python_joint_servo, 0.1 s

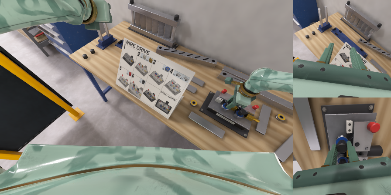R joints 84 67 -119 95 99 -63 162, 396 -422 104, 0 0 -100, 91 -40 0, 26. L joints 94 46 -85 118 68 -94 -76, 564 180 430, 82 0 -57, 0 -100 0, 46. Torso joints 440. Base. Camera 101 2 660, 50 2 -87, 3 -100 0
right.servo_j([1.475, 1.162, -2.069, 1.652, 1.734, -1.106, 2.836])
right.gripper.move(0.026)
left.servo_j([1.637, 0.796, -1.489, 2.057, 1.185, -1.636, -1.324])
left.gripper.move(0.046)
torso.move(0.440)
base.move(0.000, 0.000, 0.000)

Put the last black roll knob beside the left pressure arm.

right.servo_j([1.474, 1.157, -2.068, 1.649, 1.736, -1.107, 2.870])
right.gripper.move(0.000)
left.servo_j([1.637, 0.796, -1.489, 2.056, 1.184, -1.634, -1.326])
